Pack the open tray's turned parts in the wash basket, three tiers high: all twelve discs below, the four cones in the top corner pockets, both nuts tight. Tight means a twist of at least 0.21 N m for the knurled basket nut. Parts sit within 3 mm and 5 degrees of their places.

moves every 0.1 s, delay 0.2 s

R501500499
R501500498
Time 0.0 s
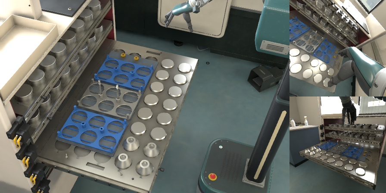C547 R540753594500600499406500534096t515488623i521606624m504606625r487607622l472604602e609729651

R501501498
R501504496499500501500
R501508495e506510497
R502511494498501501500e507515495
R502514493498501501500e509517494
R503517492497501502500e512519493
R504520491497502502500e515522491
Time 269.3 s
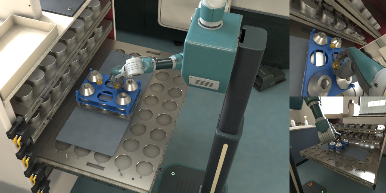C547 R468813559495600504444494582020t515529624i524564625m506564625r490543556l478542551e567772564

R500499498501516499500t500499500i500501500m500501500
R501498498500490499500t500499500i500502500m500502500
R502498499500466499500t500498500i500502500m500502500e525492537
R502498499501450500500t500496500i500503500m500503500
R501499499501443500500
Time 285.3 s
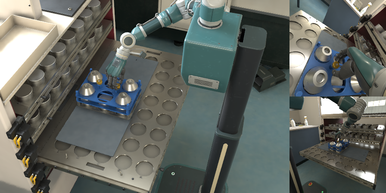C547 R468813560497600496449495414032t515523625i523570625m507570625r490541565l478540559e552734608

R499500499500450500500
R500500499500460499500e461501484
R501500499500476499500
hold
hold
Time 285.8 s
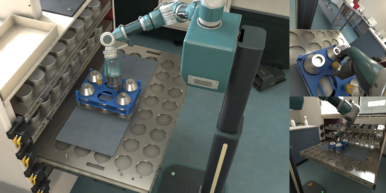C547 R467814560501600494525494403030t515524625i523569625m507569625r490541565l478540559e533738600

hold
hold
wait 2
R501501499
hold
R501500499500499500500
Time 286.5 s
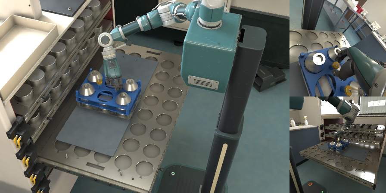C547 R467814560501600495528494404030t515524625i523569625m507569625r490541565l478540559e530737599

R500499498
hold
Rt500505500i500497500m500496500
R501499499501501500500t500506500i500496500m500495500
R501499499501505500500i500496500m500495500
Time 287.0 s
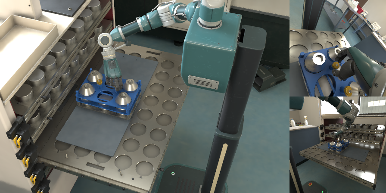C547 R467814560501600494529494405030t515524625i523569625m507569625r490541565l478540559e530738599

R501500499500515500500t500503499i501500500m500499499
R501500499500527500500t502513496i499495499m499495498r500500499l501500499
R501500499500542501500t503523492i499491497m499491496r500500497l501500497
R502500499500550501500t504523492i498489497m499489496e543493518
R502499498500548501500t504523492i499489497r500500497
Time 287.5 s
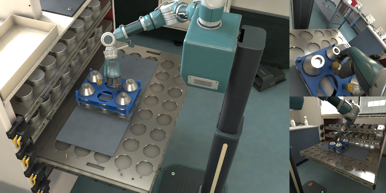C547 R467814560501600495509495401022t514529624i524566625m506565625r490541565l479540559e535738601

R501500498500543500500r500500497l500500498
R501500497500540500500t504521493l500500498
R502500497500537501500t504519494i498490497m500492497r500500497l500501498e525503502
R502500496500535501500t504518494i498491497m500493497r500501497l501501498e530518492
R501499495500534501500t505517495m500494498l500501498e534532482
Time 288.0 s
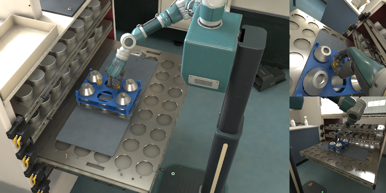C547 R467814560497600496435495424019t513530624i525565625m506563625r490541561l479540555e553734608

R501500495500537501500t505516495i498492498r500501497l500501498e533539473
R501500495500540501500i498493498l500501498e531543464
R500499496500544501500r500501498
R500499496500550501500t506516496
R500499496501556501500r500501499
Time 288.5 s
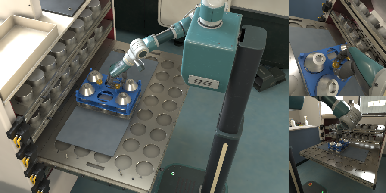C547 R468814560494600498402494479020t513530624i524565625m505564625r490542557l478541552e568749598

R499499496501559500500
R499500497501559500500e480538421
R499500497500559500500e467526433
R498500497500557500500t504511497i499495498m500496498e456514454
R498499497501548500500t501503500i500498500m500499500e458506468
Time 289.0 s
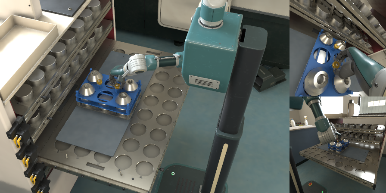C547 R468814560495600503427494568020t513530624i523565625m505564625r490543556l478542551e570773563

R498499498501532499500t500499500i500501500m500501500
R499498498501506499500t500498500i500501500m500501500
R500498499500480500500t501498500i500502500m500502500
R501498500500459500500t501498500i500502500m500501500e531491545
R502498500501447500500t501497500i500503500m500503500
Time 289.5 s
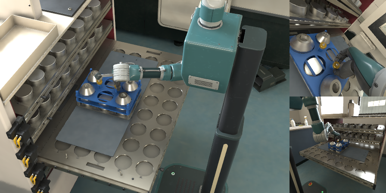C547 R467814559498600505483495598024t512528624i523567625m505566626r490543556l478542551e555776548

R502498499501442500500i500501500
R502499498500441500500e524463574
R501499499500441500500t500498500r500500503l500500502
R500499500499443500500t501499500i500501500m501501500r500499503l500499503
R500499500499448500500r500498507l501497504
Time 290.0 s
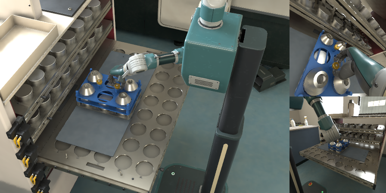C547 R468813559494600503413494549030t513524624i523569625m505570626r490543556l478542551e570766577

R500499500499454500500r500499504l501498505
R500499501499459500500t501500500r500500504l500500503
R500499502499464500500r500500502l500500503
R500499502499467500500r500500502
R500499501500468500500r500500502e474478511
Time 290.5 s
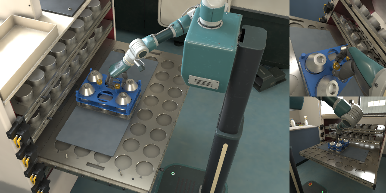C547 R468814559494600498407494463032t514524624i523570625m506571626r490541562l479539557e563742604

R499498501500466500500l500500501
R499498500500463499500r500499501l500500501
R499499498499460499500t500501500i500499500m500498500r500499501
R499499498499454500500t500504499m500498499
R500500498500447500500t500501500i500500501m500498500
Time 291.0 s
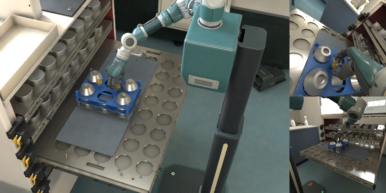C547 R468814560497600496445495417032t515524624i523570625m506571626r490541565l479539559e551734608

R499500499500451500500t500504500i500496500m500495500
R499500499500462500500i500495500
R501500499500487499500t500504500i500494500m500496500e485499494
R502500499501513499500t501506498i500497499m500497498
R502501500501536500500t502519494i499492497m500492496r500500498l500500498
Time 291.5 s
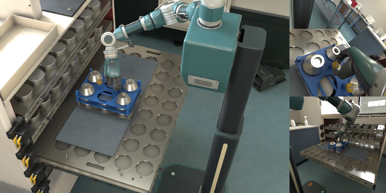C547 R467814560500600494521494402024t515527624i524567625m506565626r490540566l479539559e533738600

R502501499501550500500t504527490i498488496m500489495r500500497l501500497
R502500499500551500500i498487496e541492517
R502500498500545500500t505526490m499489495r500500497l501501497
R502500498500541500500t506524491r500500497
R502500497500537501500t506522492i498488496m499490496l500500498
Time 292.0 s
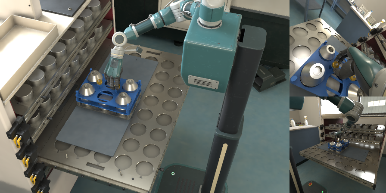C547 R467814560498600495464495407019t513530623i524565625m506563624r491540563l479539557e546736606

R502500497500533501500t505520493i498489496m500492497r500500497l500500498e520502501
R502500496500530501500t504519494i498489497m500493498l500500498
R502500495500530501500t504517494i499490497m500494498r499501497l500501498
R501500495500534501500t504517495l500501498
R501500495500539501500t505516495i499491497
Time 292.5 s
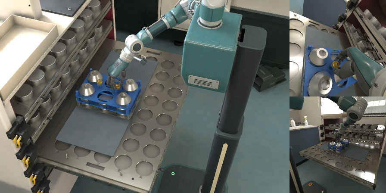C547 R468814560495600497416495446019t514530623i523566625m506563624r491540559l479540553e557735608

R500500495500543501500m500494498r500501499l500501499
R500500495500549501500i498492498
R500500496500555501500t506517495i498491498r500502499
R499500496500559501500t506519494m500493497
R499500496500560501500
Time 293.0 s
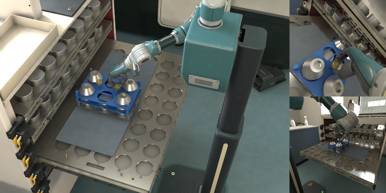C547 R468814560494600500401494512020t513530623i524565625m505563624r490541557l478542551e568753594

R498500497501560500500
R498500497501557500500e463524435
R498499497501548500500
R498499498501535500500
R498499498500519500500t505517495i499490497m501494498
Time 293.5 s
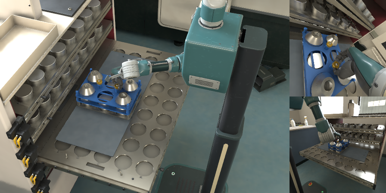C547 R468814559497600504459495591019t514530623i523565625m505563624r490543556l478542551e560774559

hold
hold
R499500498t504512497i499493498m500495498
R499500498501499501500t501504499i500498499m500499499
R499500498501489501500t500499500i500501500m500501500
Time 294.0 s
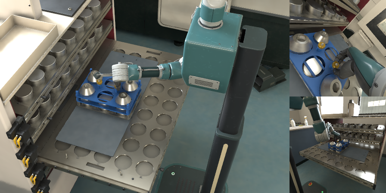C547 R468814559499600505490495599020t514530624i523566625m506563624r490543556l478542551e552776549

R499499499500477501500i500501500m500501500
R500498500500461500500t500498500i500502500m500501500e529491544
R500498499500448500500t501498500i500502500m500502500
R501498499500442500500t500497500i500503500m500503500e533471569
R502499499500441501500t500497500i500501500
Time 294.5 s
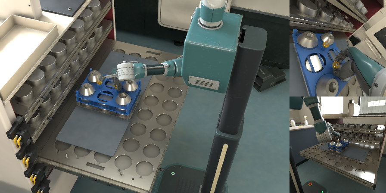C547 R468814559497600505461495592024t514528624i523568625m506566625r490543556l478542551e559774558

R501499499500441501500
R500499499499442500500m500501500r500499504l500498504e501447566
R500498500499448500500t501499500m500501500l500499503
R500498502499454500500r500500505l501498506
R500499500499459501500i500501500r500500504
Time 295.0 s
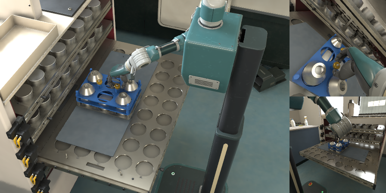C547 R468814559495600501401495512030t514524624i524570625m506569625r490542557l478541552e569755592

R500498501499464501500l501499504
R500499501499468500500r500500502l500500502
R499499502499470500500t500499501r500500502
R499499501499469500500l500500501
R499498499500466500500r500499501
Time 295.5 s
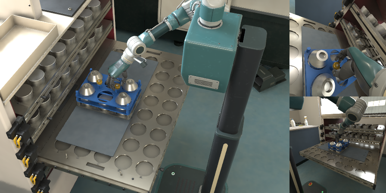C547 R468814559495600497417494445032t515524624i524571625m506570625r490542563l479539559e557735608

R499498498500463500500r500499501
R499499498499459500500t501502500r500499501
R500499498499452500500t501507499i500497500m500498500r500499500l500500499
R500500498500449500500t500505500i500496500m500497500r500500501l501500500e455506482
R499500499500456500500t500505500i500495500m500496500l501500500
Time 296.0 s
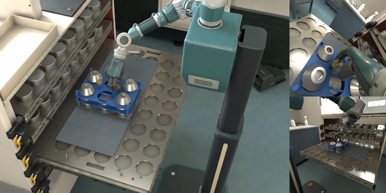C547 R467814560497600495465495407032t515523625i524571625m506570625r490541565l479539559e546734607

R500501499501473499500t500499500i500495500m500496500l500500501
R502501499501500499500t500504499i500499500m500499500
R502501499501524500500t501515496i499494498m500495498r500500498l500500498
R502501500501544500500t501522493i499493497m500494497r500500497
R502500498500551500500i499492497m500494497e542493518
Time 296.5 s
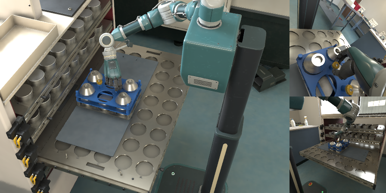C547 R467814560501600494519494402024t516526625i524565625m506565625r490541566l479539560e532736601

R501500498500548500500t504520493i499491497m500492497r500500497l501501497
R501500497500541501500t505523492i498489497m500490496r500500497
R501500497500537501500t506526490i498487496m499488495
R501500497500534501500t505528489i498486496m499488495r500500497l500500498e521500503
R501500497500533501500t505527490i498487496l500500498e524512496
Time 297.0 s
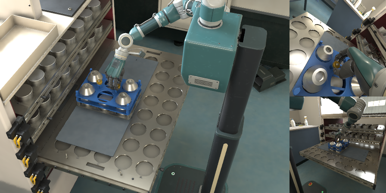C547 R468815560497600496445495417020t514530624i524565625m506565624r490541562l479540556e550733608

R501499496500532501500t505525490m500490496r500500497l500500498
R501500496500533501500t505523492i498489497m500491497r500501497l500501498
R500500496500536501500t505521493i498490497m500492497
R500499496500540501500t506520493i498491497l500501498
R500500496500546501500t506519494m500493497r499501499
